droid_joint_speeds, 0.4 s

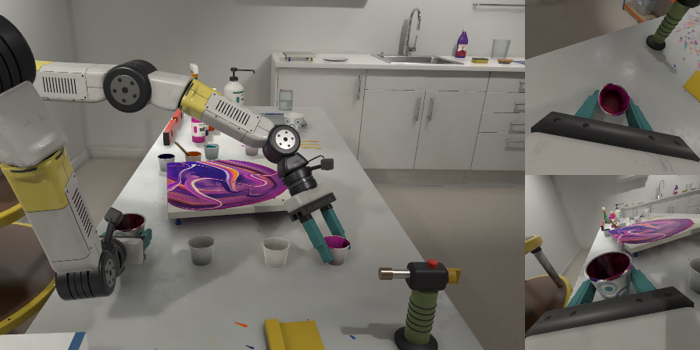R joints 29 63 8 114 61 61 6, 475 -30 43, 0 97 -26, 100 0 0, 65. L joints -9 84 -10 33 41 38 115, 920 -59 25, 45 -46 -77, -71 -71 0, 53. Camera 732 -889 522, 3 93 -36, 100 -2 2

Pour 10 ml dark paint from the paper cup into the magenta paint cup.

[0.00, -0.08, 0.01, 0.05, 0.01, 0.01, 0.04, 0.43, 0.00, -0.01, 0.00, 0.02, 0.00, -0.01, -0.01, 0.54]
